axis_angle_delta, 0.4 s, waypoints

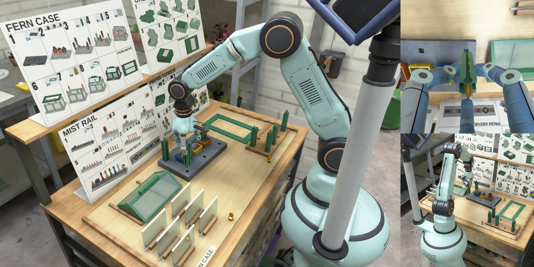R 479 104 150, -4 0 -100, 55 83 -2, 16, tips 0 -17 147, 14 10 146, -12 6 145. Base. Camera -25 793 810, 44 -69 -57, -84 -54 0

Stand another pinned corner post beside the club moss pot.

position: 0.3 -0.4 -2.0; rotation: 0.44 0.87 0.23 1.9; gripper: 0.1; thumb: 0.1 1.2 -0.6; index: -1.1 -1.5 -0.8; middle: 0.2 0.0 0.0
